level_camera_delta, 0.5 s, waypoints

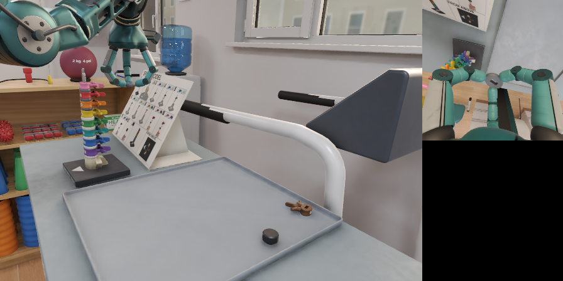R -200 107 738, 1 100 1, 35 0 -94, 28, tips 0 -22 136, 19 11 136, -19 11 135. Base. Camera 1231, 1 31 95, 100 -4 0

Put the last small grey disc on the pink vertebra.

R407447530500452500497t500501500i499498500m501498499 B500500500
